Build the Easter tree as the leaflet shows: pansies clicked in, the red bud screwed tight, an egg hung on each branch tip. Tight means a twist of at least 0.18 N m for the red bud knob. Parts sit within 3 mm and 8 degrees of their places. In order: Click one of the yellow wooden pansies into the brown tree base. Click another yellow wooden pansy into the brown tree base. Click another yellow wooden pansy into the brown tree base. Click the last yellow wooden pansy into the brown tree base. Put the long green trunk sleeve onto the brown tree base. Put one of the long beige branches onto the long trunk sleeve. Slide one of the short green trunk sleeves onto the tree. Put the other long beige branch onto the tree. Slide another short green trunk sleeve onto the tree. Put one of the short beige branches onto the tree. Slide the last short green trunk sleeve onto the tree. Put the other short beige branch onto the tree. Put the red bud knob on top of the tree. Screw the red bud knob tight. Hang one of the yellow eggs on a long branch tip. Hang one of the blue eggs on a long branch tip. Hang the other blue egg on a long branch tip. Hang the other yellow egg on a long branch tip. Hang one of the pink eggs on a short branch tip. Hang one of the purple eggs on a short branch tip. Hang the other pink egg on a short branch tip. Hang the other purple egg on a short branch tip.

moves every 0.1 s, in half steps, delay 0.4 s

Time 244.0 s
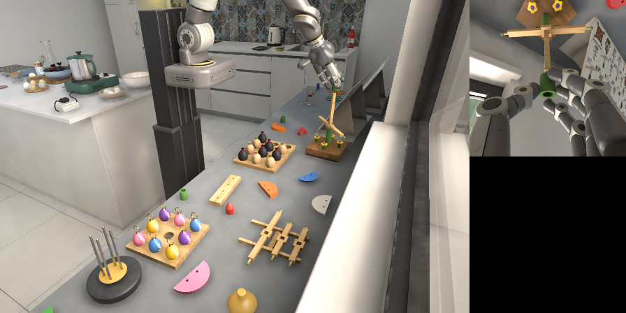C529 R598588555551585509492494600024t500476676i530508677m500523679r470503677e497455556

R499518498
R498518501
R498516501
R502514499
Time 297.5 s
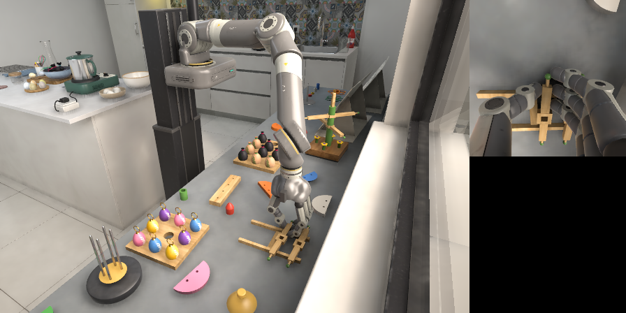C529 R533661427502600494587495450013t500480676i530513678m500516679r470515678e530534511

R500494500
R500490500
R500488500
R500486500
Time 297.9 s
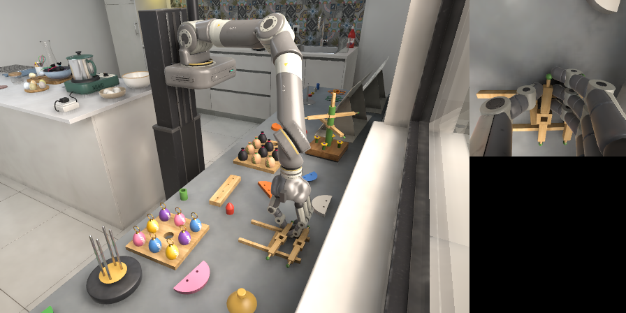C529 R533661427502600494587495450011t500481676i530513678m500516679r470514678e530534511

R498482501
R498478501
R500478500
R500488500
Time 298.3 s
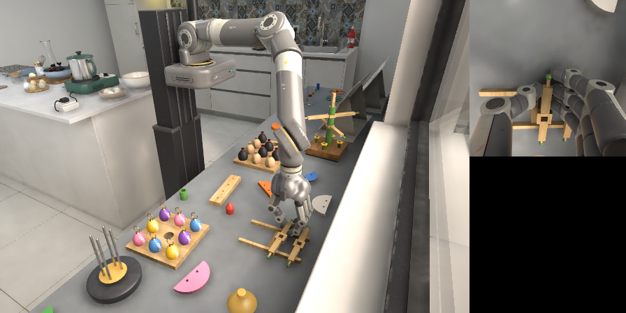C529 R533659427502600494587495450011t500481676i530513678m500516679r470514678e530532512

R500496500
hold
hold
R500494503
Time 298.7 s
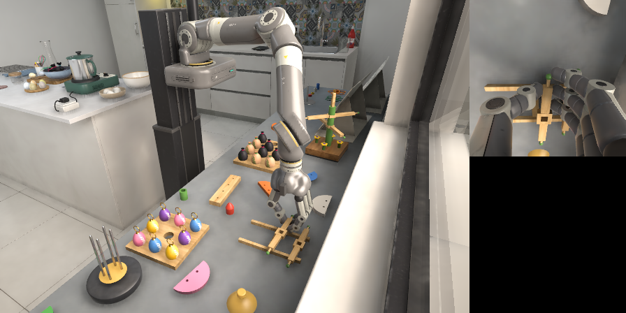C529 R533655427502600494587495450011t500481676i530513678m500516679r470514678e530529512

R498486504e498484501
R500474507e500474503
R500464510
R502448516
R502438523
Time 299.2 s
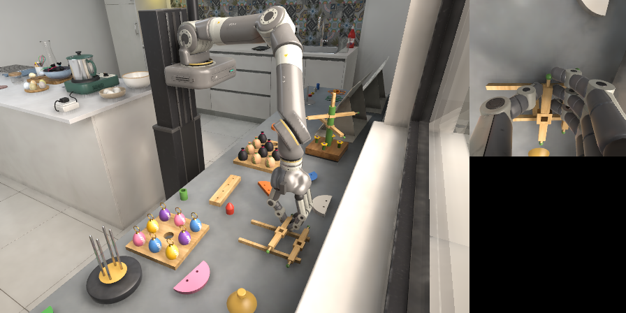C529 R533654428502600494587495450011t500481676i530513678m500516679r470514678e530528513

R508428534501498502500
R509426546501494502500
R517432560500490500500
R522438573502488499500
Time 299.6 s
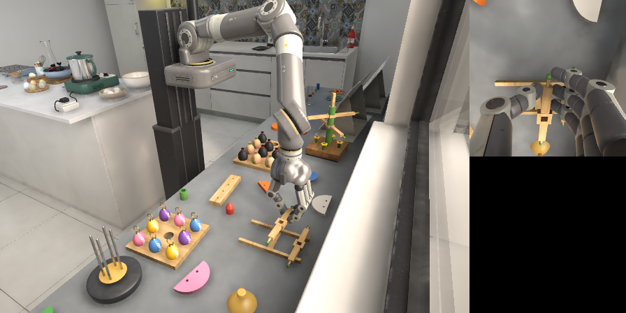C529 R533645431503600494587495450011t500481676i530513678m500516679r470514678e532518517

R527444580501486502500
R529448583501484502500i500496499m500493497
R531454586503484500500
R530454585503484500500
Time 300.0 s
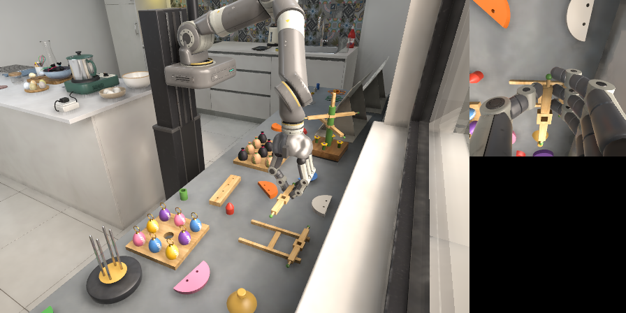C529 R536629442503600494589494455011t500481676i530513678m500516679r470514678e534503530

R529454583501484502500
R531452582500484500500
R531452582500484500500
R529454580501484502500
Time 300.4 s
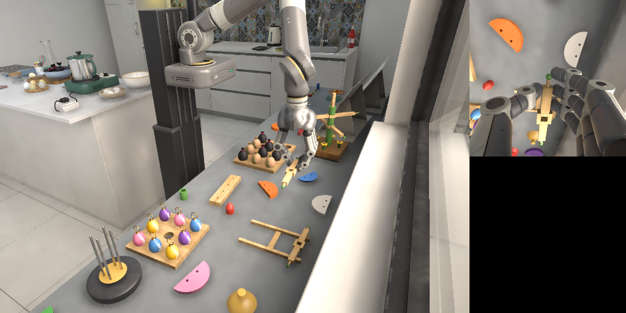C529 R543618460504600495594494466011t500481676i530513678m500516678r470514678e535490546

R529454580501484502500
R532454583503482500500e466456562
R528454586502482499500e460456560
R526456585500484500500e461460561
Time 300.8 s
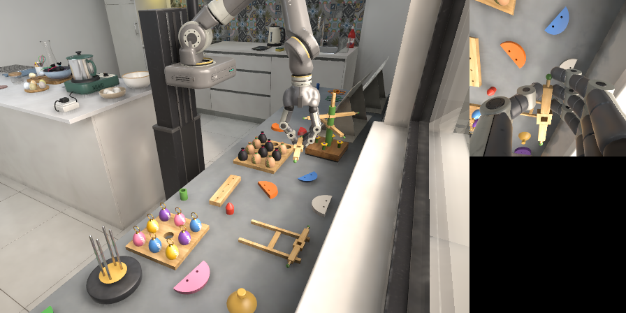C529 R550607478505600495597494478011t500481676i530513678m500516678r470514678e532479563

R528458586501484502500
R533460585501484502500
R537462584500486500500
R538466586502486499500
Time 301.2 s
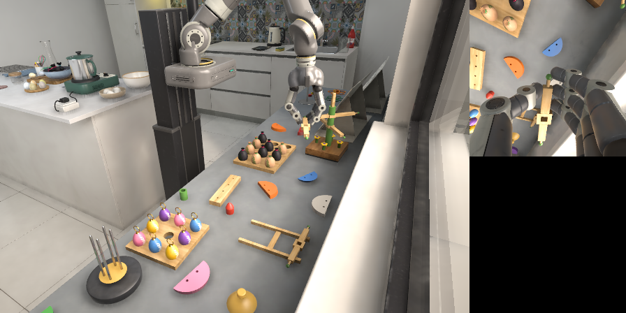C529 R557596499507600495599493492011t500481676i530513678m500515678r470514678e524469577

R541474586501486502500
R546480586501488502500
R548486586500488500500
R547490584502490499500
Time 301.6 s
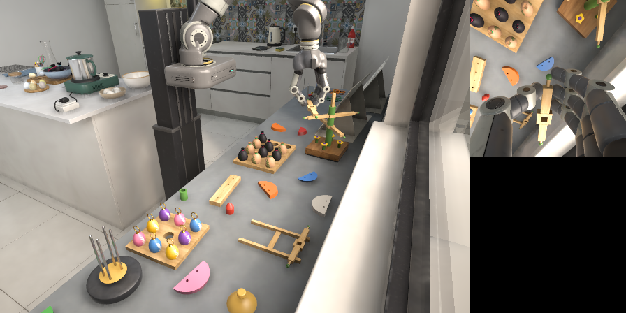C529 R564588516507600496600493502011t500481676i530513678m500515678r470514678e515464589

R547496580502490499500e493504528
R547502574500492500500e498508524
R542502571500492500500e501510524
R539500566502492499500
